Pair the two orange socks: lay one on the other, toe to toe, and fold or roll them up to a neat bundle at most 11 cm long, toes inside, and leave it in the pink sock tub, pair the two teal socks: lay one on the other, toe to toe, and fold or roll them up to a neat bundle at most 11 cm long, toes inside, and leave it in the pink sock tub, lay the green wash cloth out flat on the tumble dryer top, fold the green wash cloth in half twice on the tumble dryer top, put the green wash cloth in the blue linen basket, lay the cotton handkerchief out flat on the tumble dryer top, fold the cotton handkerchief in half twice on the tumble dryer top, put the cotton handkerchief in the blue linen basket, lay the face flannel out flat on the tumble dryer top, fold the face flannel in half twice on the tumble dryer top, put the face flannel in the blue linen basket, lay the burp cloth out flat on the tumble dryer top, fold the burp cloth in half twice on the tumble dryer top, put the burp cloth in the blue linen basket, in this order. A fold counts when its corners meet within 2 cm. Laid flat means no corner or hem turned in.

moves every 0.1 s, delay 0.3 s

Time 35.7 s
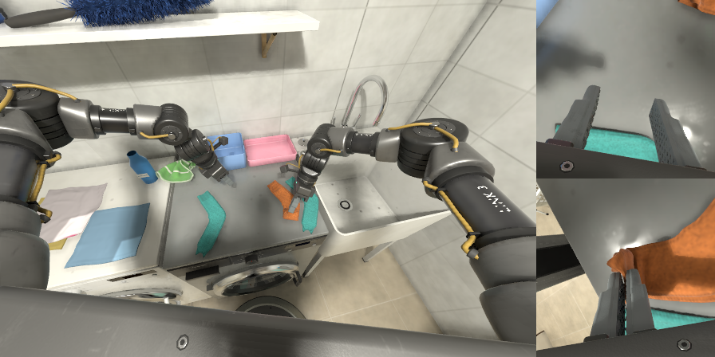C549 R523650337468585458509547588004e582562323 L461634362527594521562500422048e391544324 E505550

R500506505495498500500
R501503502498499500500
hold
hold
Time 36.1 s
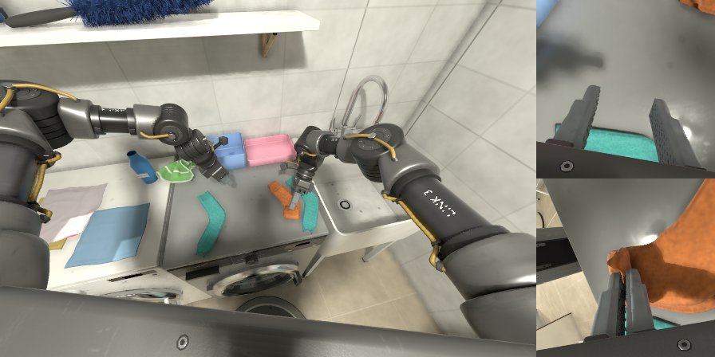C550 R524654341468576443505561579004e560567324 L461634362527594521562500422048e391544324 E505550

hold
hold
hold
R500499499500500500514
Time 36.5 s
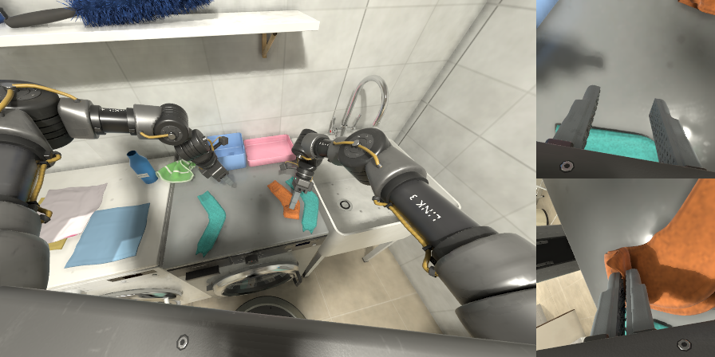C549 R524655342468575442504562578004e557568323 L461634362527594521562500422048e391544324 E505550

R500498498500500500516
R500497497
R500497497500500500510
R500497497
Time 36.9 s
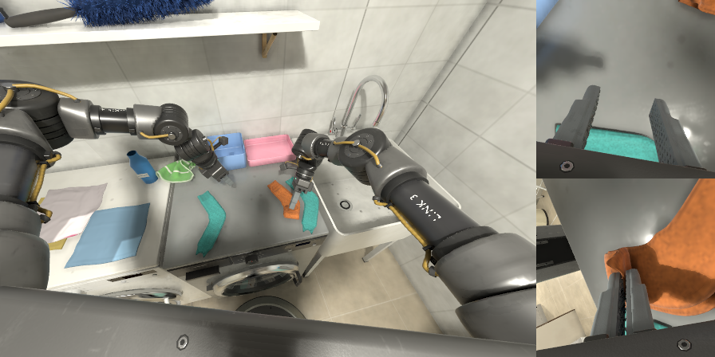C549 R524654342468575442504563578004e557568323 L462634362527594521562500422048e391544324 E505550

R500497496500500500507
R500497496
R500497496
hold
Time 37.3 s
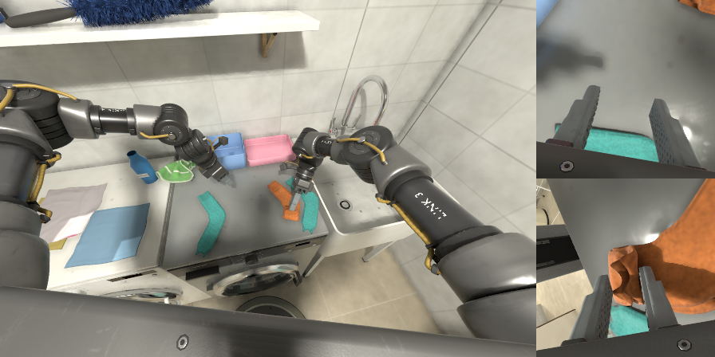C549 R524653341468575442504563578027e559567324 L461634362527594521562500422048e391544324 E505550

hold
R500499500
hold
hold
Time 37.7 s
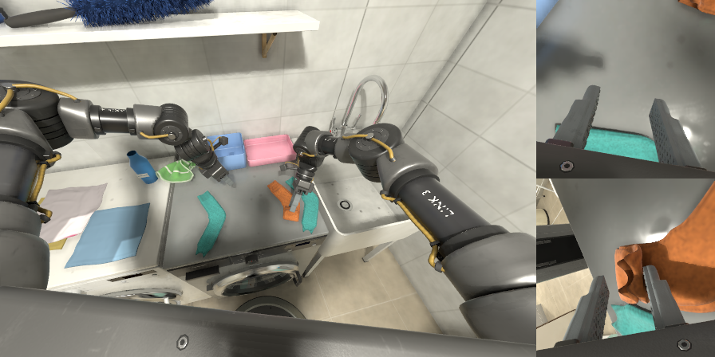C549 R523652339468575442504562578034e561566324 L461634362527594521562500422048e391544324 E505550

R500501501502501500500
R501502503504501499500
R502502507508502499500
R502502511512503498500
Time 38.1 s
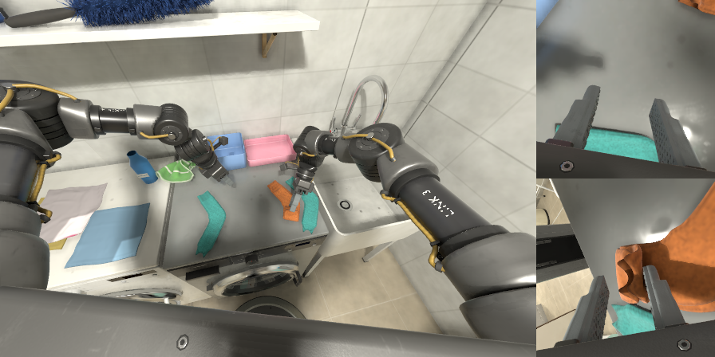C549 R524652339468575442504563578034e561566324 L461634362527594521562500422048e391544324 E505550

R503502514514503498500
R503502516515503498500
R503501518515504498500
R504500518515504497500
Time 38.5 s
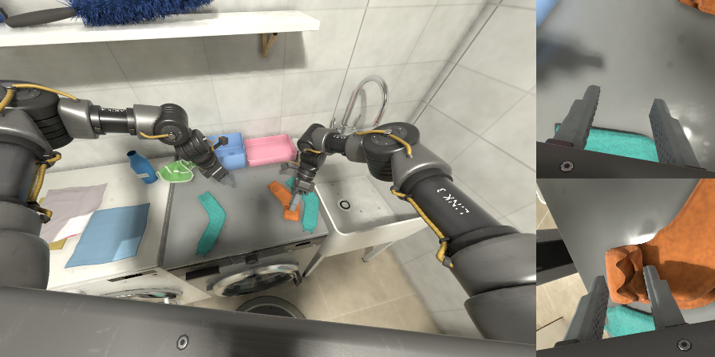C549 R524653342468581451508554584034e570565324 L461634362527594521562500422048e391544324 E505550

R504500517515504497500
R504498515514504498500
R503492512513503498500
R503486510511503498500
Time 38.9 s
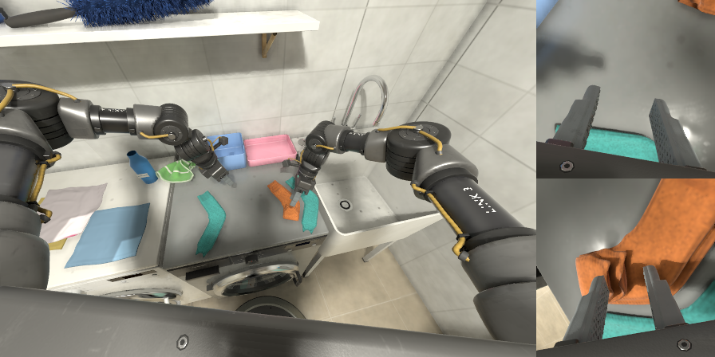C549 R525654349469591472514534593034e581564323 L461634362527594521562500422048e391544324 E505550

R502483506508502498500
R501484504506502499500
R500488502504501499500
R500492501
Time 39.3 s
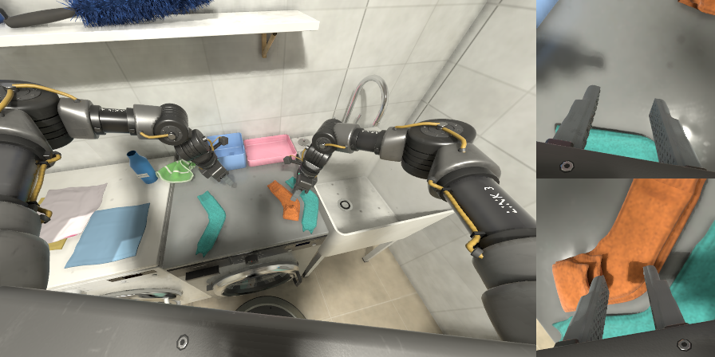C549 R527651355471595490519515597034e588561322 L461634362527594521562500422048e391544324 E505550

R500496500501500500500
hold
hold
hold
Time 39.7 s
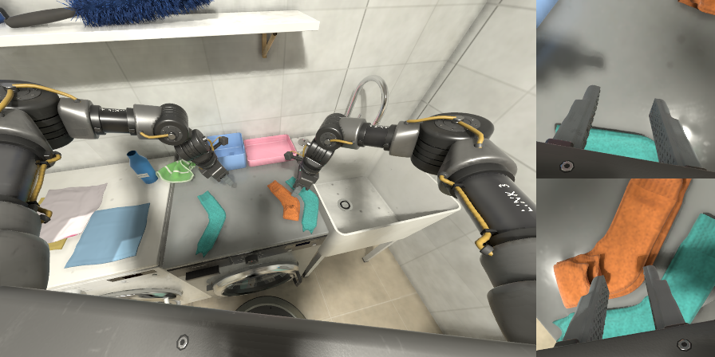C549 R527646356473596497521509597034e591558322 L461634362527594521562500422048e391544324 E505550

R501499500 L504501501
R503497500 L510503503
R506495499501501500500 L518505505499500500500
R509494499 L525506508
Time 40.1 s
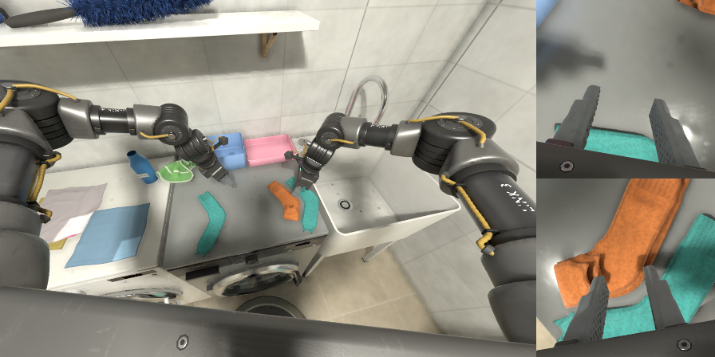C549 R527645356472596498521508597034e591558322 L462634362527594521562500422048e391544324 E505550

R510493498501500500500 L530506509498501501500e532501514
R510492498502500500500e511491498 L531507509
R511492498 L531507509499500500500
R512491497502501500500 L531509509498500500500
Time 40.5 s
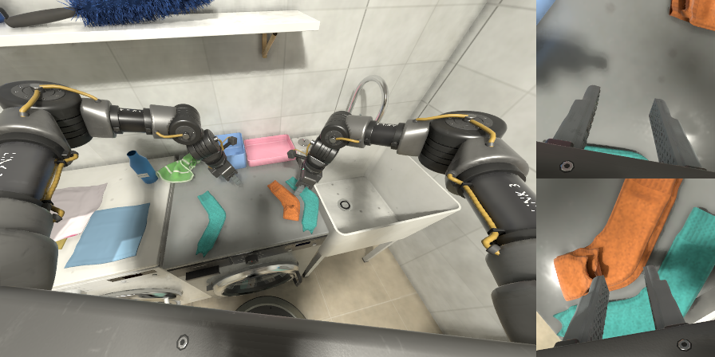C549 R530643356473596499522507597034e594556321 L470636365527594520562499422048e398546328 E505550

R512491496 L531508509
R513492496502500501500 L531508509499501500500
R515492495502500501500 L531509509498501500500
R518491494502500500500 L530511509498500500500
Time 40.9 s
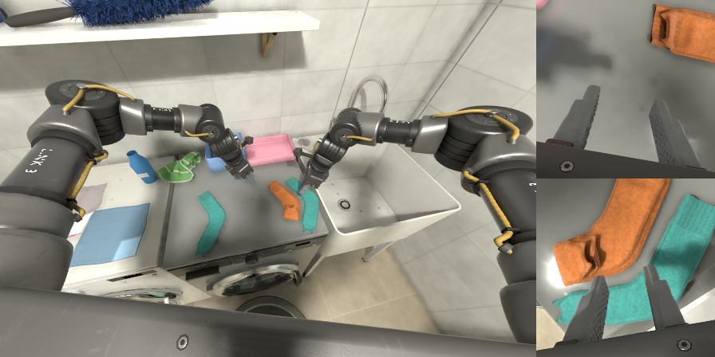C549 R535639355473596502523504597034e600553319 L483640369526595517561497421048e412548333 E505550

R522490493502501500500 L528513507497500501500e536508505
R525489491502501501505e528493485 L525514506497501500500e533509502
R527490487502501501500e531491483 L519513505498501500500
R528490486501500502500 L513512503499500500500
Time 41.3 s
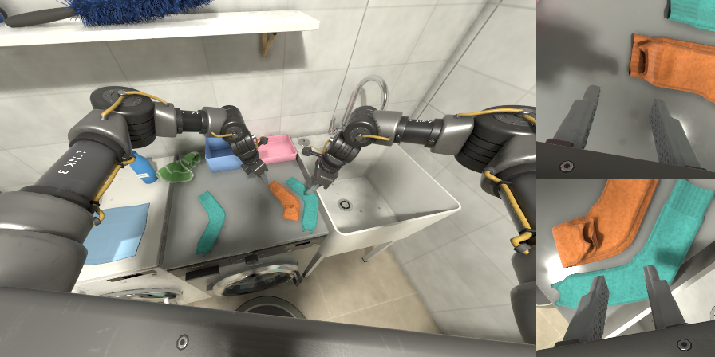C549 R541636353472596505523502597034e607551316 L496644372526596513561494421048e426552336 E505550

R528495484 L508514501499500500500
R528493485500500501500 L507511502499500499500
R528494484500500501500 L506511502499501499500
R528495483500500502505 L507511501499501499500
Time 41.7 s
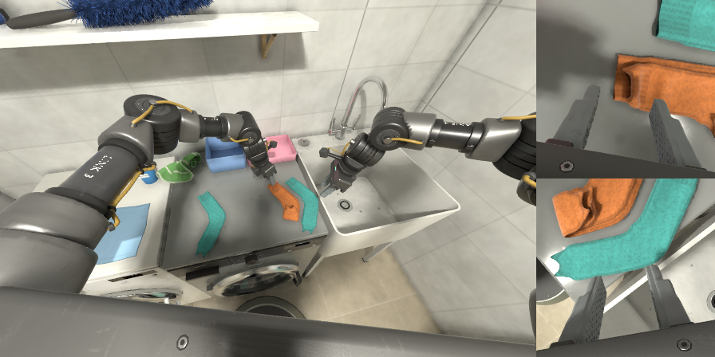C549 R553633347470595507524500597039e619549309 L503650374526596510560492421048e438557336 E505550

R527496484500500502500 L505513501498500499500
R525496486501500502500 L503514500
R518498491 L502513500499500500500
R511499495 L500512500
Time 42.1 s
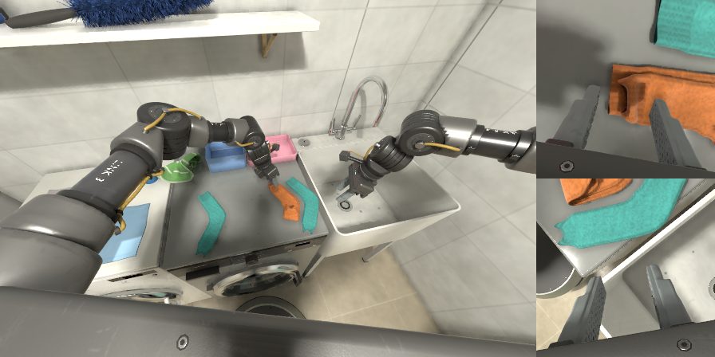C549 R565630341468594508524500597044e632548299 L506655375527596508559490420048e442561336 E505550

L499507501
R501500500
hold
hold
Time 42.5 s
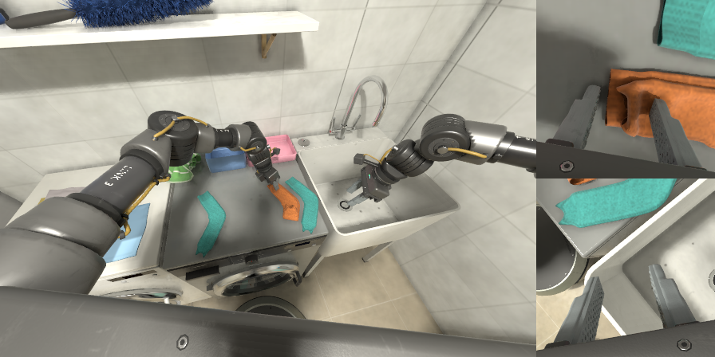C549 R572629337467594509524500597044e638548292 L506660375527596506559488420048e445565335 E505550

hold
L500502500500500500496
L500502499500500500492
L501502498
L502501498500500499494
L503501497
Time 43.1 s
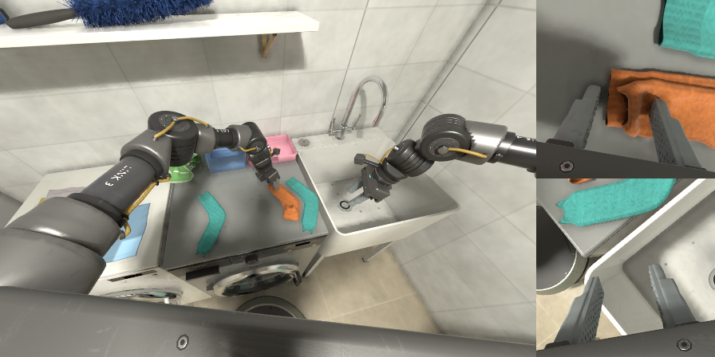C549 R572629338467594508524500597044e639548292 L507660375527596507559489420048e445565335 E505550

L503501497499500500495
L503501496
L503500497500501500493
L502500497500501499500
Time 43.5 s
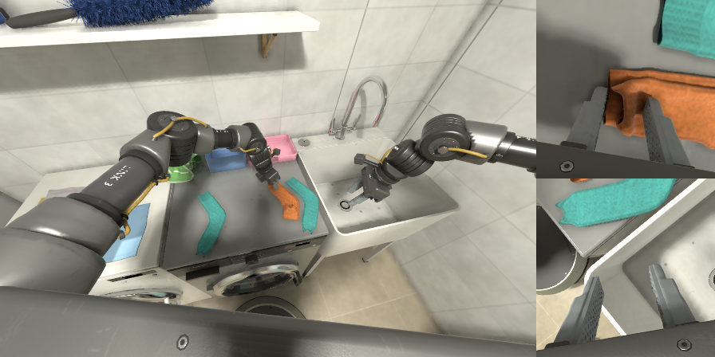C549 R572629337467594508524500597044e639548292 L507661374527596507559489420031e445565335 E505550

L501500498500500499497
L501500498
L502500498500500500495
L502500498
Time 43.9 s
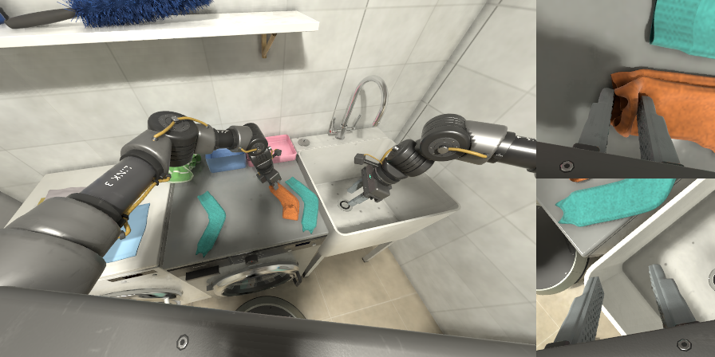C549 R572629337467594508524500597044e639548292 L508661373528596506559488420021e445565335 E505550

L502500498500500500496
L501500498
L501501498500500500497
L501501497
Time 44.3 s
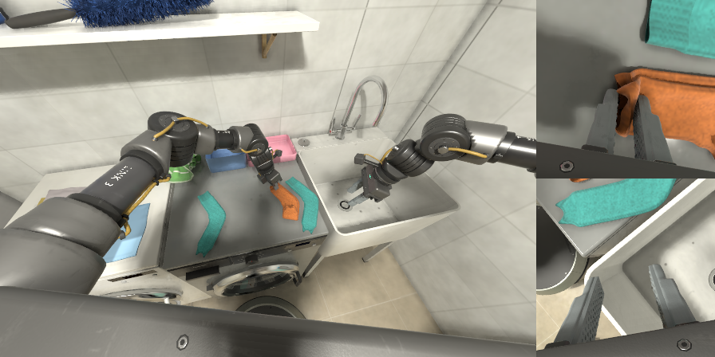C549 R572629337467594508524500597044e639548292 L509660372528596506559488420012e445566335 E505550

L502501497
hold
hold
L500500500500500500497
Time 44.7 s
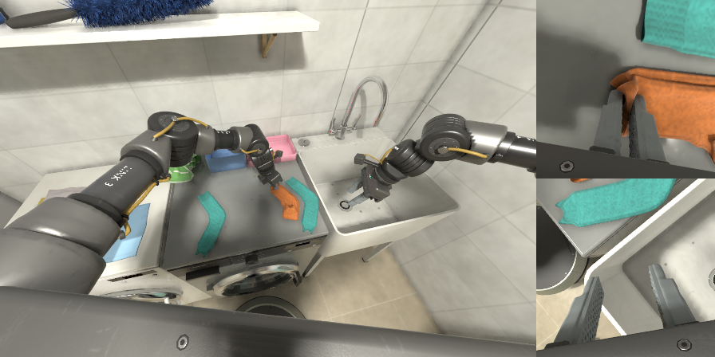C549 R572629337467594508524500597044e639548292 L509660372528596506559488420008e445566335 E505550

hold
L500501499
hold
hold
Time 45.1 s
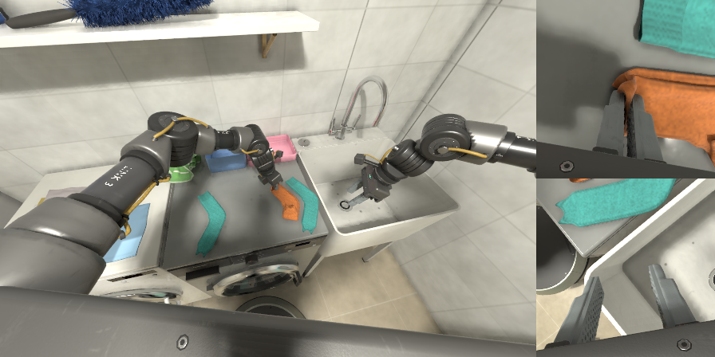C549 R572629337467594508524500597044e639548292 L510660371528596506559488420005e445566335 E505550

L500500500500500500490
hold
hold
hold
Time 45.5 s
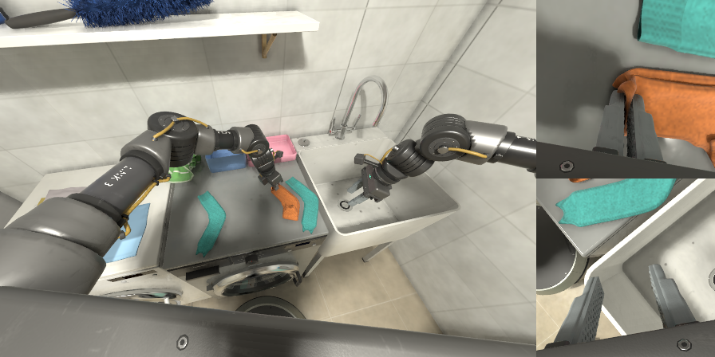C549 R572629337467594508524500597044e639548292 L510660371528596506559488420005e445566335 E505550

hold
L500498500501500501500
L500495499502499502500
L501490498504498503500
L503485497505498504500
L504484496507498506500e509482501
L505486493509497507500
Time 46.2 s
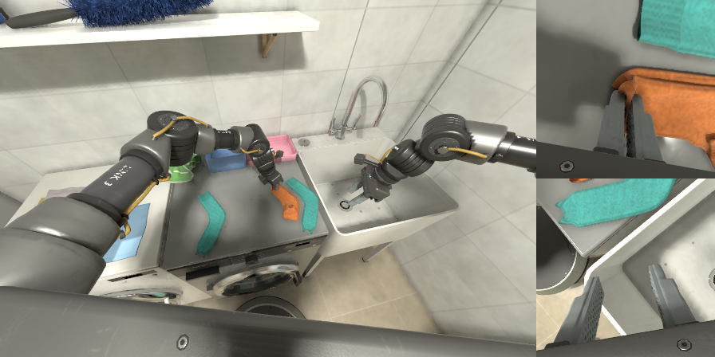C549 R572629337467594508524500597044e639548292 L510660371526596508560490420005e445565335 E505550

L506489492511496508500
L507490491513496509500
L507493491513496510500
L507495491513495510500
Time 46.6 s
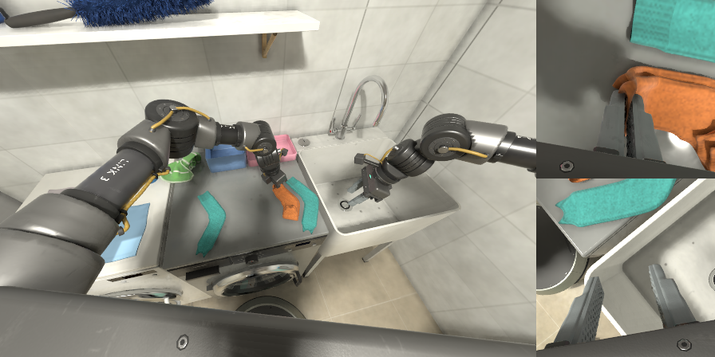C549 R572629337467594508524500597044e639548292 L511654369519597518563502422005e448558335 E505550

L508497490514495509500
L509500489514496508500
L509503488513496508500
L509504489513495508500
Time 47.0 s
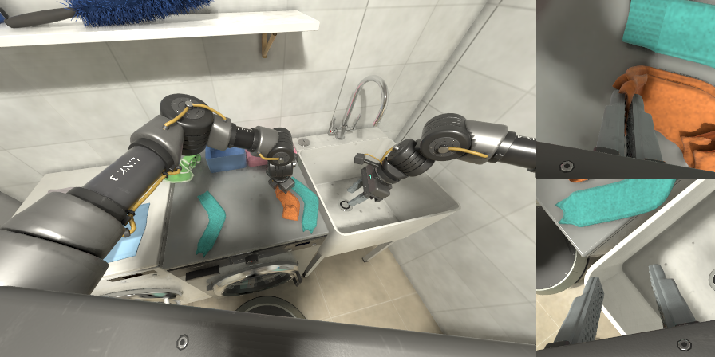C549 R572629337467594508524500597044e639548292 L514650365504593536566525429005e459556334 E505550

L508507490511496507500
L507509491508497505500
L504509493505498504500
L502506496504499503500
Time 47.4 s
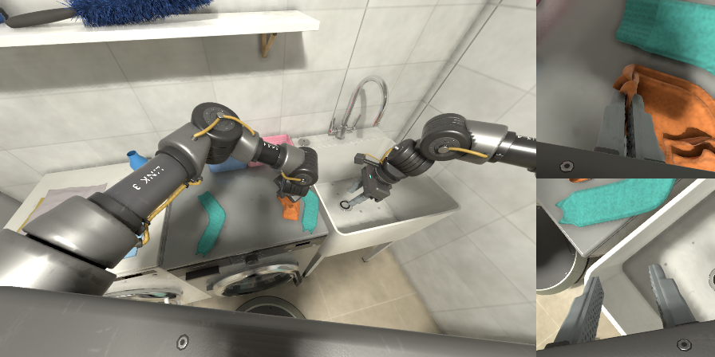C549 R572629337467594508524500597044e639548292 L518651361491584553566545440005e474559328 E505550

L501503498502499501500
hold
hold
hold
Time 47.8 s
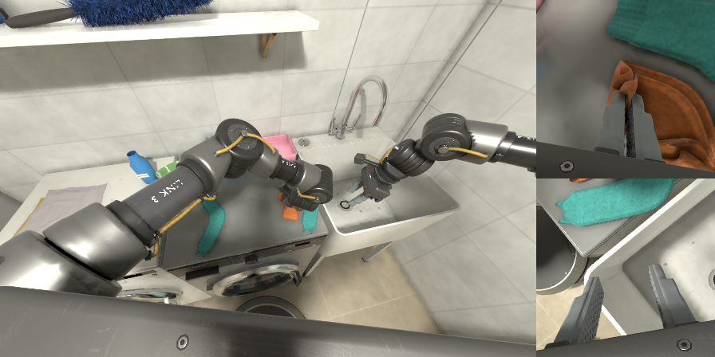C549 R572629337467594508524500597044e639548292 L520654358485578560565554446005e483564323 E505550

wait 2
L498500500
hold
L499500501
hold
L500500500
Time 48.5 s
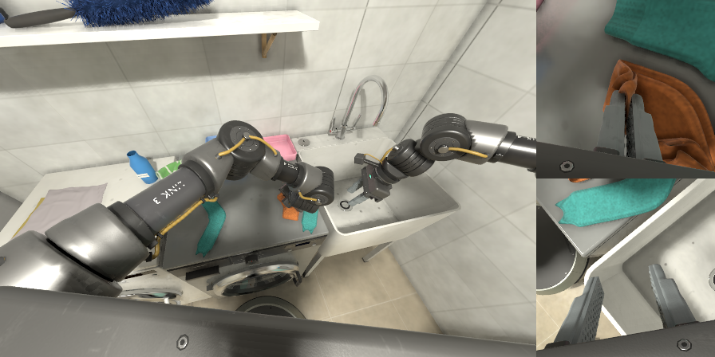C549 R572629337467594508524500597044e639548292 L520655358484578560565554447005e484564323 E505550

L500500499500500500514
L499499500500500500508
L498499501500500500515
L498498502
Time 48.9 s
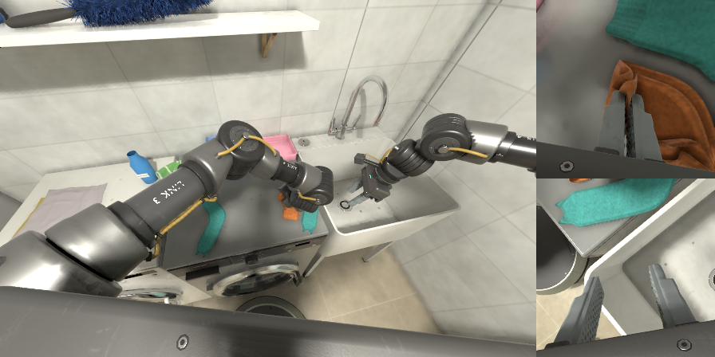C549 R572629337467594508524500597044e639548292 L520655358484578560565554447005e483564323 E505550

L497498502500500500513
L497498502
L497498502500500500507
L498497502
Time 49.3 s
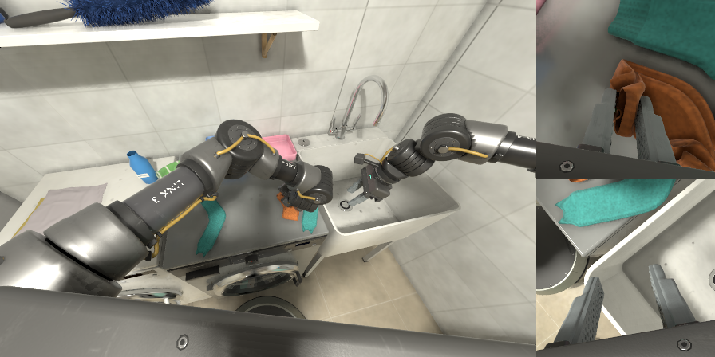C549 R572629337467594508524500597044e639548292 L519654359484578560565554447025e483564323 E505550

L498497501
L500499499498501499500e498493502
L503500496496502497500e494494504
L507501492492503495500e489496506
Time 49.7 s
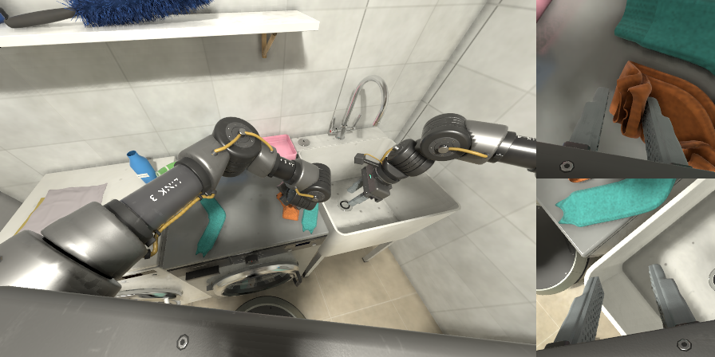C549 R572629337467594508524500597044e639548292 L518653360484578560565554447033e482563324 E505550

L510502489489504493500e483495509
Re498495501 L510502489487504492500
L509501489486505491500
L507499491486505491500
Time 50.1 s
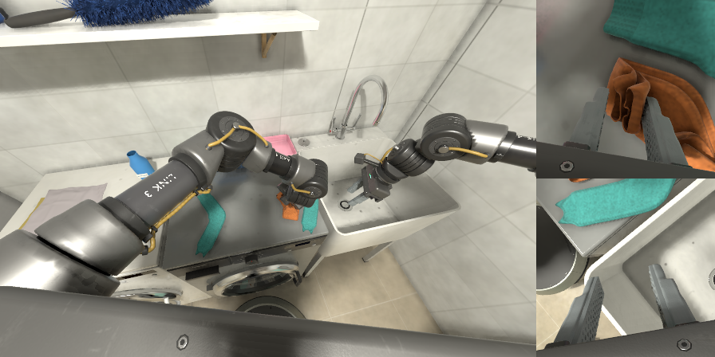C549 R572629337467594508524500597044e639548292 L520653357490583554566546440033e479561326 E505550

L505498494486505491500
L502492498487504491500
L499486501489504492503
L496484504490503493500
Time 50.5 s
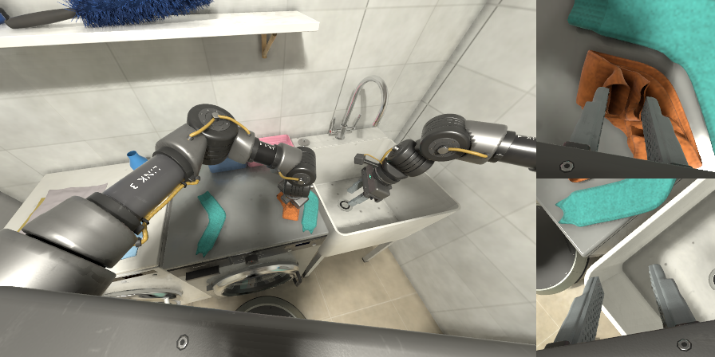C549 R572629337467594508524500597044e639547292 L524654353504593537566525429033e470559330 E505550

L494485507491503494506
L491490511492503495500
L489494514494502496503
L489497515495501496500
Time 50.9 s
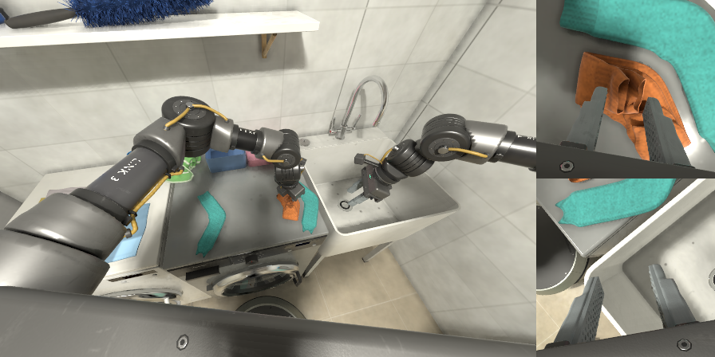C549 R572629337467594508524500597044e639547292 L523648354516596522564507423039e458557334 E505550

L489498513496501496500
L491499510497501498500
L495499506498501499500
L498499503
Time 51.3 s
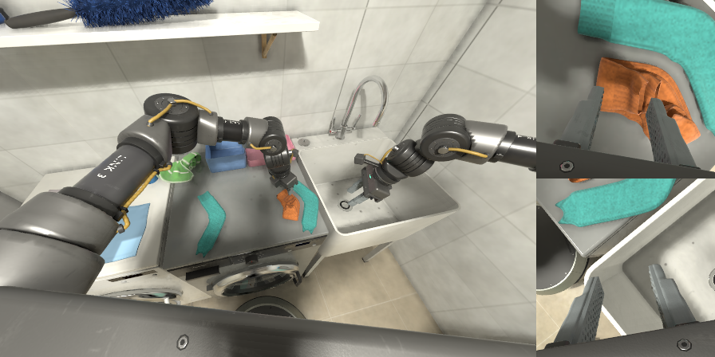C549 R572629337467594508524500597044e639547292 L519646359523597513561496421042e449556335 E505550

hold
hold
hold
L499503500499500499500
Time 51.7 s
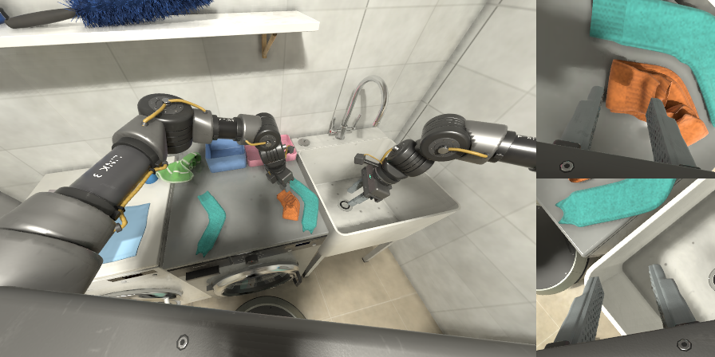C549 R572629337467594508524500597044e639547292 L517646362524596510560493421042e446556336 E505550

L499506501498499498503
L498511502496499497500
L498515502495499495497
L499519501495499495500
L499520501496499497500
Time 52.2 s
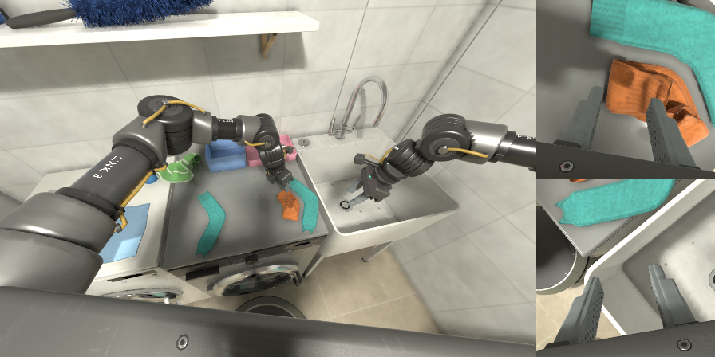C549 R572629337467594508524500597044e639547292 L517647362526596509561491421042e445557336 E505550

L500519500498499498500e503511499
L500518500
L500514499
L500509500
